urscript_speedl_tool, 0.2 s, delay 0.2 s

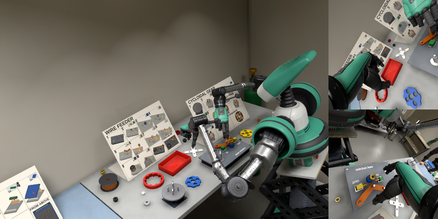R 218 1034 1579, 5 100 -1, -8 0 -100, 94, tips 15 -10 124, 21 104 125, 5 95 126, -10 40 66, -21 39 59. L 18 963 1412, -16 98 6, 25 10 -96, 33, tips 15 -14 124, 15 -79 126, 7 -44 74, -10 -41 66, -21 -39 59. Base. Camera 1169, -6 48 88, 99 12 0

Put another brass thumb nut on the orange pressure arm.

speedl(in_tool([0.019, -0.030, -0.002, 0.04, 0.00, 0.09]), a=5) # right
rq_move(9) # right
set_thumb([0.000, 0.023, 0.006]) # right
set_index([0.001, -0.047, 0.008]) # right
set_middle([-0.002, -0.052, 0.000]) # right
set_ring([0.000, 0.000, 0.000]) # right
set_little([0.000, 0.000, 0.000]) # right
speedl(in_tool([0.000, 0.000, 0.000, 0.00, 0.00, 0.00]), a=5) # left
rq_move(167) # left
set_thumb([0.000, 0.000, 0.000]) # left
set_index([0.000, 0.000, 0.000]) # left
set_middle([0.000, 0.000, 0.000]) # left
set_ring([0.000, 0.000, 0.000]) # left
set_little([0.000, 0.000, 0.000]) # left
set_base([0.000, 0.000, 0.00])
